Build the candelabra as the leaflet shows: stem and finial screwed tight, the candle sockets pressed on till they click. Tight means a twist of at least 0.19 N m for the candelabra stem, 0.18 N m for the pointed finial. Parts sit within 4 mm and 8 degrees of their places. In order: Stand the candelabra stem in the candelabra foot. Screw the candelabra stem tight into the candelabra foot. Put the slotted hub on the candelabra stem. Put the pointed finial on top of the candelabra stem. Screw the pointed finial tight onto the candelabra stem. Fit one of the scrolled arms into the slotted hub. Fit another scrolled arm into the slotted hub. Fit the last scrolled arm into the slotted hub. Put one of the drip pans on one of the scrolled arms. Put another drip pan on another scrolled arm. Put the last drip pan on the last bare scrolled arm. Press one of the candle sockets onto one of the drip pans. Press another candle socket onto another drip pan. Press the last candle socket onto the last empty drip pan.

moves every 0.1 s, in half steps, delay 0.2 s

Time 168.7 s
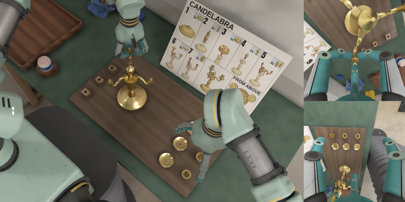C562 R539685315500600500407500462142t500418647i570541646m429541647e565640251 L485704407498600494433495426012t500515631i513494631m488495631e416633414

L497504497
L497504497504500501500
L498506499
L498506499502500499500
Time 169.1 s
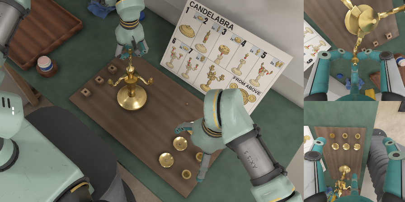C562 R539685315500600500407500462142t500418647i570541646m429541647e565640251 L485705406498600497433497426012t500515631i513494631m488495631e417633413

hold
L498502499
hold
hold
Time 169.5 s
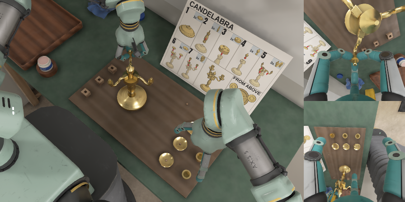C562 R539685315500600500407500462142t500418647i570541646m429541647e565640251 L485706406498600498433497426012t500515631i513494631m488495631e417634413

hold
R487514504500504500500t500504500i496497500m504498500 Lt500490493i490509492m508507495
R475536507500508500500t500512500i489494500m510494500 Lt500497498i496503498m503502499
R464568514500520500500t500512500i490494500m510494500 Lt500501500i501500500m499500500
R457596518500532500500t500510500i490494500m509494500 L496494499t500502500i502499500m498499500
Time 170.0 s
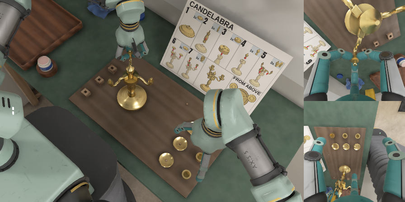C562 R538688315500600500407500464136t500423647i565538647m434538647e565641252 L485707406498600498433497426013t500516631i513494632m488494632e417634413

R451620518500538500500t500506500i490494500m509494500 L496478499t500503499i503499499m498499499
R445634518502540499500t500505500i490494500m510494500 L494456500t500504499i503498499m497498499
R443640518502542499500t500505500i490494500m510495500 L490440501502494499500t500508500i507495500m492494500
R445640519502542499500t500507500i490494500m510495500 L477436500502488499500t500506501i506495501
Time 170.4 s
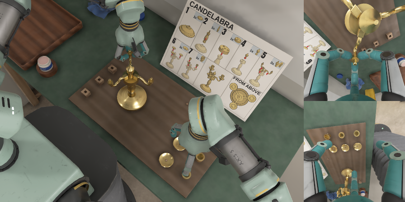C562 R531707319500600499401500483109t500435647i552530647m446531647e567652259 L485704407498600498433497426019t500519631i516493631m486493631e416632413

R451630518500532500500t500508500i490494500m510495500 L452442499500482500500m494496501
R459614516t500508500i490494498m510494500 L427452498500476500500t500501501i502498501
R470586511t500509499i490494493m510494495 L416464498500462500500
R481560505502502499500t500509500i496498498m509494492 L417474500502446499500
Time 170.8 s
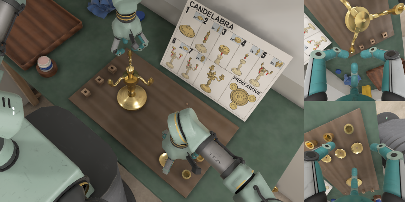C562 R523728321500600499400500502088t500442647i542524647m457525647e566668268 L480695407498600499438498421034t500525632i521488632m479488632e409626413

R490534501t500509500i496498495m505497495 L419480500502436499500
R498516499t500511495m502499497 L416482498502432499500
Rt500507497i496498499m503498499 L404482498500432500500
R499500498t500512498i485491493m515492493 L389482498500432500500
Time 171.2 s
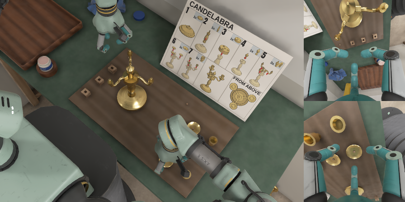C562 R520738323500600500400500504066t500454647i534520641m467519641e565674269 L466691407499600499465499406035t500525632i522488632m478488632e395625414

Rt500503496i500500499m500500499 L375482500500432500500
R497498497t500507498i494497498m505497499 L369482499500432500500
Rt500513494i489494494m511494495 L373484498500436500500
Rt500498498i505503501m495503501 L385484499500442500500
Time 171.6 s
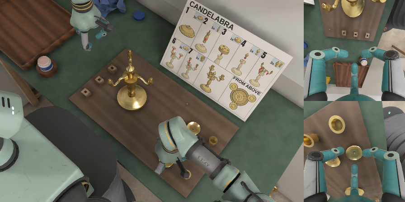C562 R520739323500600500400500504050t500464641i527516638m473516638e565674269 L444687407500600499511499401035t500525632i522488632m478488632e374626413

L410488498501454502500
L434490495501466502500
L463492496501480502500
hold
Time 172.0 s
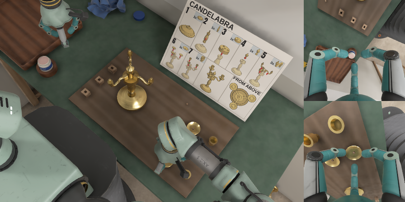C562 R520739322500600500400500504053t500464639i529517638m471517638e565674269 L429686407501600500538499407035t500525632i522488632m478488632e357630409

hold
hold
hold
hold
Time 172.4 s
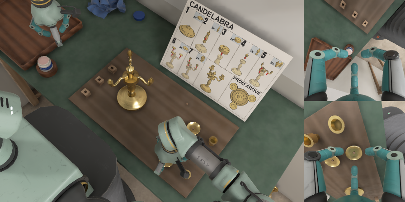C562 R520739322500600500400500504058t500463639i532519639m468519639e565674269 L426685407500600500543500410035t500525632i522488632m478488632e355630409

R499498498
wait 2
R499516502
R496532507
R497540505
R499536502
R500524500
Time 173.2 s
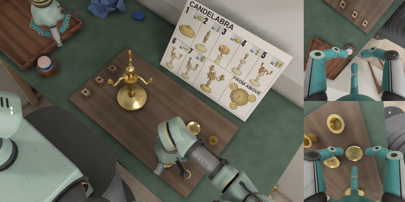C562 R520742323500600500400500504058t500463639i532519639m468519639e564677270 L426685407500600500543500410035t500525632i522488632m478488632e355630409

R499514498
hold
hold
hold
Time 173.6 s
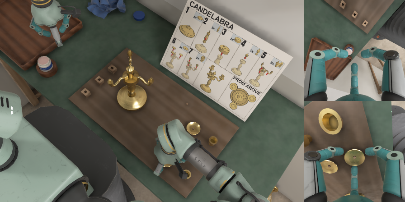C562 R520747324500600500400500504058t500463639i532519639m468519639e564679270 L426685407500600500543500410035t500525632i522488632m478488632e355630409

R499496498t500502498i497498495m503498495
R499494498t500507494i491495494m509495494
Rt500506494i496498495m504497495
R498496499t500503496i497498498m503498498
Ri502501500m498501500
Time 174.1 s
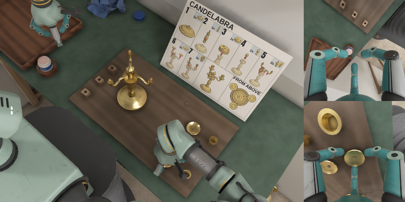C562 R520746324500600500400500504047t500467635i527516634m473516634e564679270 L426685407500600500543500410035t500525632i522488632m478488632e355630409

R498498501
Rt500501500
Rt500503500
Rt500504500
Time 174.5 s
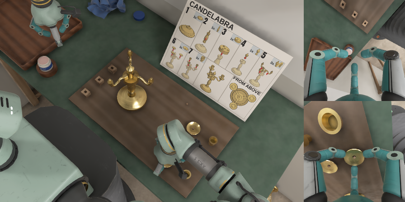C562 R520746324500600500400500504047t500468633i528516634m472516633e564679270 L426685407500600500543500410035t500525632i522488632m478488632e355630409

hold
Ri499500500m501500500
Rt500504498i496498498m504498498
Rt500506497i493496497m507496497
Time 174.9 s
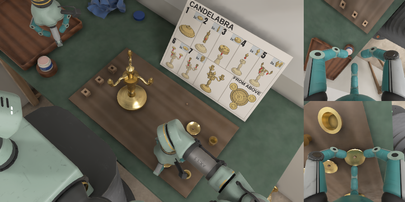C562 R520746324500600500400500504046t500471633i528516634m472516634e564679270 L426685407500600500543500410035t500525632i522488632m478488632e355630409

Rt500507497i493496497m507496497
R498492499
R497484497
R499474496
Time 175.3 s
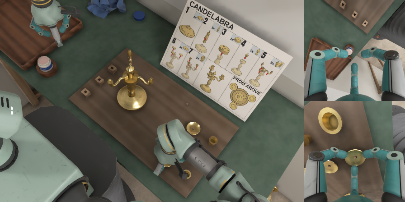C562 R520746324500600500400500504043t500472633i526516633m474515633e564679270 L426685407500600500543500410035t500525632i522488632m478488632e355630409

R499466496
R501464498
R499468498
R500476500
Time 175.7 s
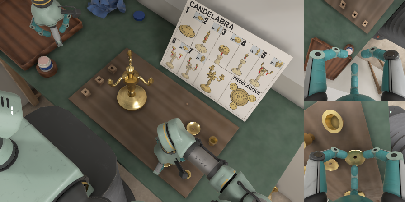C562 R520742324500600500400500504043t500473633i526516633m474515633e565676270 L426685407500600500543500410035t500525632i522488632m478488632e355630409

R500484500
hold
R498496499i495495497
hold
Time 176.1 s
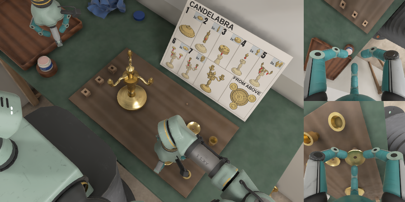C562 R520739324500600500400500504043t500473633i526516633m474515633e565675270 L426685407500600500543500410035t500525632i522488632m478488632e355630409

hold
R498474501500502500500
R497448503500504500500
R495414512500506500500
R491392519500508500500
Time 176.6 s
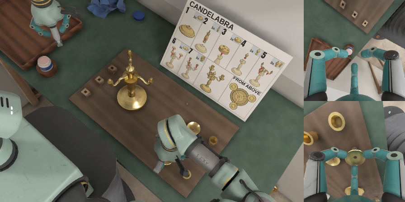C562 R520737324500600500400500505043t500473633i526516633m474516633e565673271 L426685407500600500543500410035t500525632i522488632m478488632e355630409

R485378542500510500500
R476374563500512500500
R468384586500514500500
R460396603500516500500 L499498498
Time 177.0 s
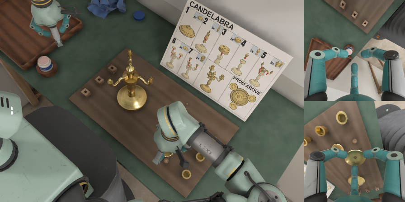C562 R518719329500600500400500510043t500473633i526516633m474516633e565662279 L426685407500600500543500410035t500525632i522488632m478488632e355630409

R452412617500518500500
R446426627500518500500
R443440630500516500500
R440450629500514500500
